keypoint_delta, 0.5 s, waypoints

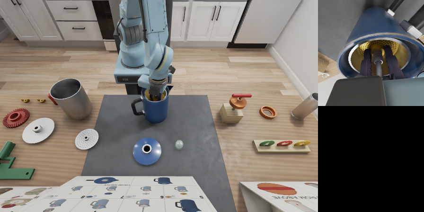R 0 492 427, 0 100 0, -92 0 39, 25. Camera 615, 0 79 61, 100 -1 0

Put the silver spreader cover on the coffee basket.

R501498500509500495487500505
